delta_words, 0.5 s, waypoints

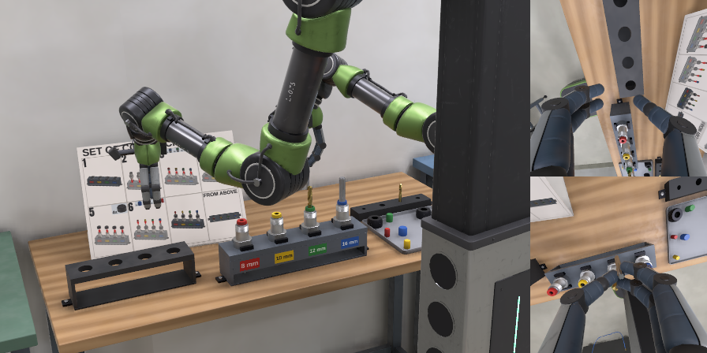R 84 618 1787, 4 100 5, 97 -6 23, 0, tips 0 -8 145, 12 11 147, -12 4 145. L -277 633 1601, 1 100 0, -14 1 99, 41, tips 0 29 145, 12 -28 147, -12 -29 147. Base. Camera 1690, -1 35 94, 100 3 0

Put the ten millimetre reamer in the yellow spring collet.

R left 77 down 6 near 93 tipaway 0t500505498i500491496m500500500 L right 0 open 1t500500500i500500500m500499500 B500500500
